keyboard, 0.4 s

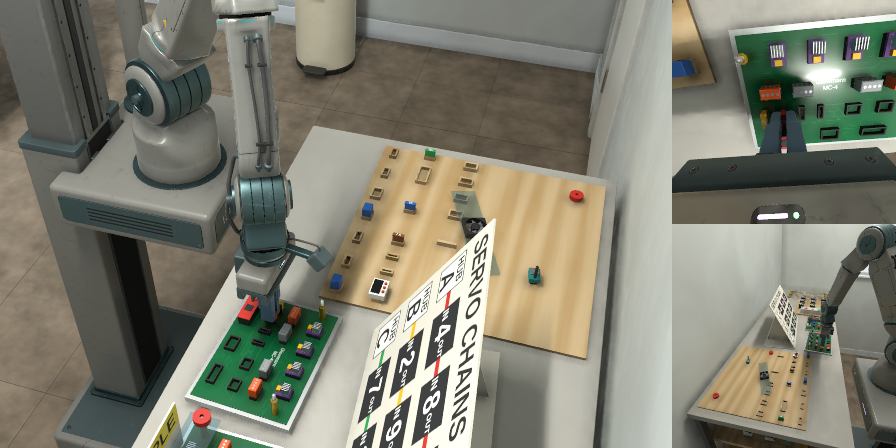R -96 944 848, 0 100 -1, -34 -1 -94, 6. Base. Camera 1835, 0 67 74, 100 0 0

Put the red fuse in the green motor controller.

> f8 x6
